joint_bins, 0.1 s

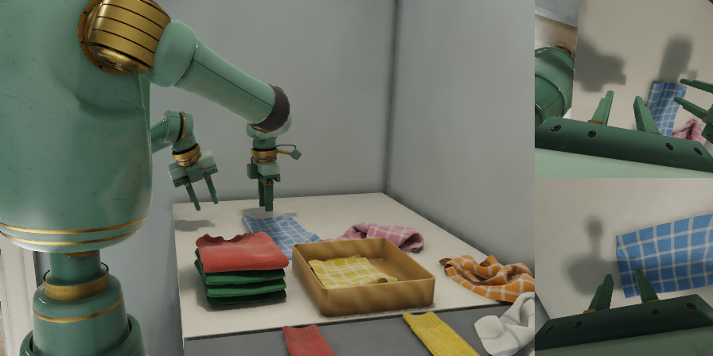R joints 70 -2 -90 57 94 -92 -73, 501 25 846, 4 -1 -100, -31 -95 0, 38. L joints 14 14 -49 123 50 -132 -14, 344 68 870, 33 -3 -94, 86 -39 32, 36. Torso joints 380. Base. Camera -233 -977 1222, 58 78 -24, 81 -59 1

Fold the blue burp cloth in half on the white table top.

127 126 129 123 129 128 126 89 128 128 128 128 128 128 128 84 128 128 128 128
